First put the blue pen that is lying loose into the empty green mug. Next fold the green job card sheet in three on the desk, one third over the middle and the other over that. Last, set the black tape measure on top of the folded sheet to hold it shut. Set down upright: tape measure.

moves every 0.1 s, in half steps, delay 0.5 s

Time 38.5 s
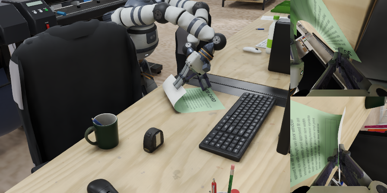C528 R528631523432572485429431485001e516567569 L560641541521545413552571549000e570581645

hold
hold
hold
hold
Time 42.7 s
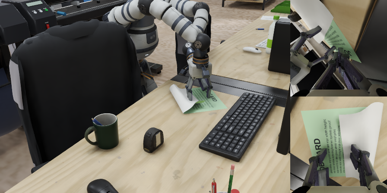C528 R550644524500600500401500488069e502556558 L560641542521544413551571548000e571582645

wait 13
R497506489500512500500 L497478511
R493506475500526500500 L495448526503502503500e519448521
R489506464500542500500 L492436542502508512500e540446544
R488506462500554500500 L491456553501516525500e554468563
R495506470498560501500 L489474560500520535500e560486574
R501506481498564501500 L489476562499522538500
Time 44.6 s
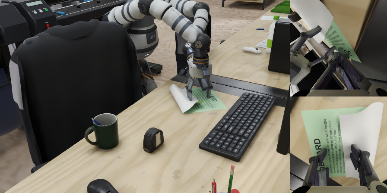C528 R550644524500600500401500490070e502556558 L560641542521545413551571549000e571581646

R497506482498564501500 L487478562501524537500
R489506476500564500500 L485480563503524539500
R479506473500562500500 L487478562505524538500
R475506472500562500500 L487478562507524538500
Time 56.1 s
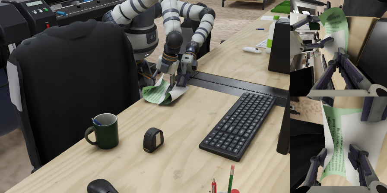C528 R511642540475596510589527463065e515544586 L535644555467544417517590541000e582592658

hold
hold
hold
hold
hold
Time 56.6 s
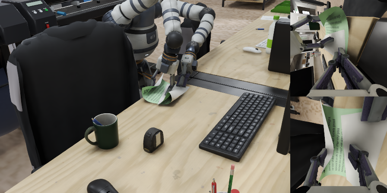C528 R511642540475596510589527464065e515544586 L535644555467544417517590541000e582592658

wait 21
R505482494490502482500
R516462489483502463500
R538448480480502456500
R558458472484500461500
R574482467485500465500
R569502467486500467500
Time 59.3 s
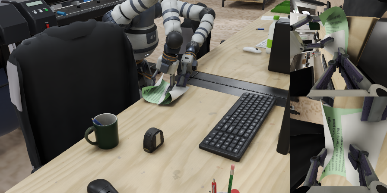C528 R511642540475596510589527463065e515544586 L535644555467544417516590541000e582592658

R546508478491500478500
hold
hold
hold
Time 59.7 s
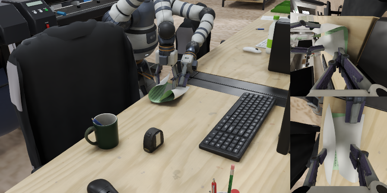C528 R520634536504600498592495462066e505532586 L535644555467544417517590541000e582592659

hold
hold
R500504500
hold
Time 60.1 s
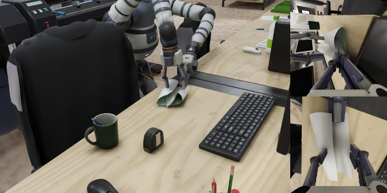C528 R526635533514599494591485462066e503532583 L535644555467544417517590541000e582592659

hold
hold
R499502498
hold
hold
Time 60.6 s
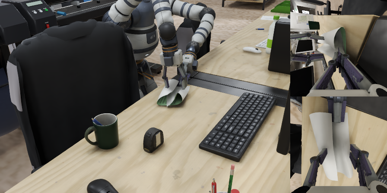C528 R526635533514599494591485462066e503532583 L535644555467544417517590541000e582592659

hold
hold
hold
hold
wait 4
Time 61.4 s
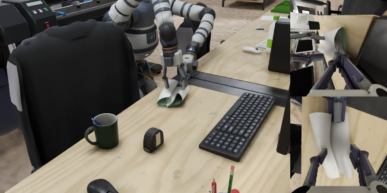C528 R526635533514599494591485462066e503532583 L535644555467544417517590541000e582592659

hold
hold
hold
hold
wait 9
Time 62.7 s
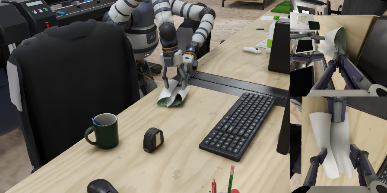C528 R526635533514599494591485462066e503532583 L535644555467544417517590541000e582592659

hold
hold
hold
hold
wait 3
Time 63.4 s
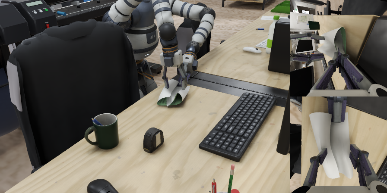C528 R526635533514599494591485462066e503532583 L535644555467544417517590541000e582592659

R503508497505500511500
R505514496511500524500
R507520496515500535500
R504522499515500537500
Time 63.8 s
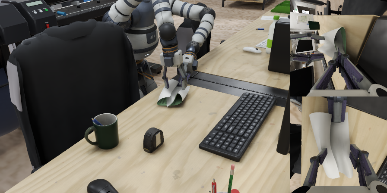C528 R526635533514599494591485462066e503532583 L535644555467544417517590541000e582592659

R500526500516500539500
R497528503516500539500
R497528503513500529500
R495524506510500518500 L500504500
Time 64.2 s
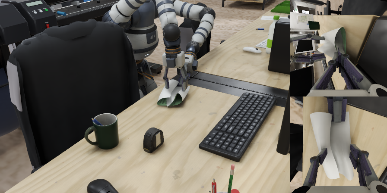C528 R527637533502600500592498461066e510538584 L535644555467544417517590541000e582592659

R497518505507500508500 L504484501
L507460504
L498432515
L485426527
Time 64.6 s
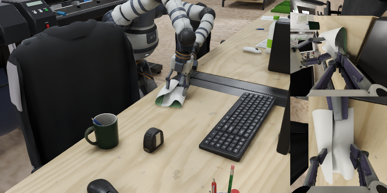C528 R527640532481598507590521462066e516548582 L535644555467545417517590541000e582592659

L484448524
L491476511
hold
L500500500
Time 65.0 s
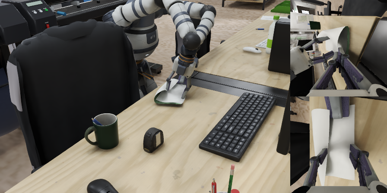C528 R527642532476596510589526463066e518553581 L536640556467545417517589542000e582588659

hold
R497506503
hold
hold
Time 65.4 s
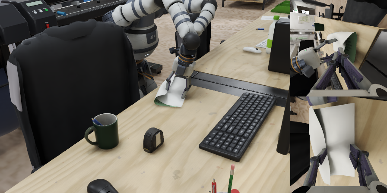C528 R527642533476597510589526463066e518553581 L534631559467545417517589542000e584579661

hold
L465502488
L430506477
L414516471
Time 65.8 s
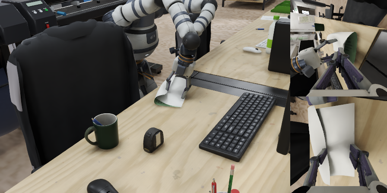C528 R527642533476597510589526463066e518552581 L534631559467545417517589542000e584579661

L427526474
L456538480
L480546483
L506542486
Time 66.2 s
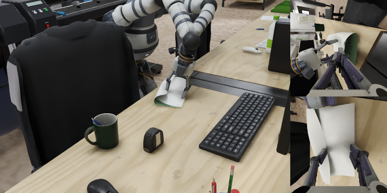C528 R527642533476596510589526463066e518552581 L531631558467545417516589542000e583579660

L519532488
L531518486
L539510484
L540506482
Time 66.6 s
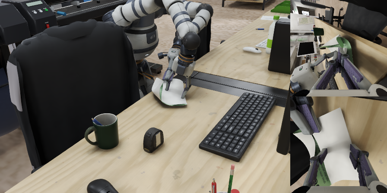C528 R527642533476597510589526463066e518552581 L519637553467545417516589542000e576587651

L540502482
L538500482
L535500485
L524502489
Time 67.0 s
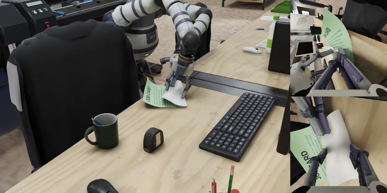C528 R527642533476596510589526463066e518552581 L523642551467545417517589542000e576590651

L515502493
L506502498
hold
hold
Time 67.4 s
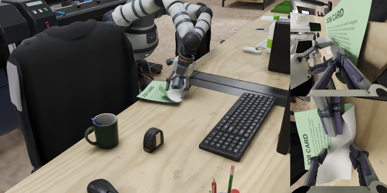C528 R527642533476596510589526463066e518552581 L530642548467545417517589542000e576588651

hold
hold
L487500506
L472502511
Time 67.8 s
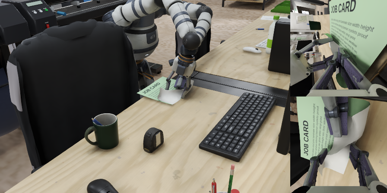C528 R527642533476596510589526463066e518552581 L532642547467545417517589542000e576588651

L461502516
L459502516
L459500516
L461500516
L474502510
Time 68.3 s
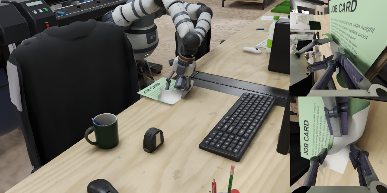C528 R527642533476596510589526463066e518552581 L531642547467545417517589542000e576588651

L489502503
hold
hold
hold
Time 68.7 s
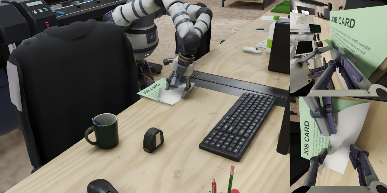C528 R527642533476596510589526463066e518552581 L524642550467545417517589542000e576590651

hold
L505486515502502499500e512492513
L511472530502504499500e524476524
L518462540500506500500e533460534
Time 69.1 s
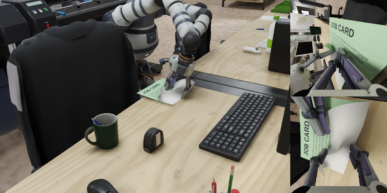C528 R527642533476596510589526463066e518552581 L521642552467545417516589542000e576591651

L525462541500508500500e531452534
L538460537500512500500
L549458531500514500500
L558458526500514500500
L554462526500514500500
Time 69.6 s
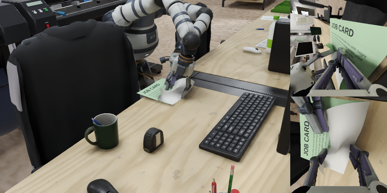C528 R527642533476596510589526463066e518552581 L522639555466546418517589542000e579587655

L536474516
L517488507
L502498501502502501500
hold
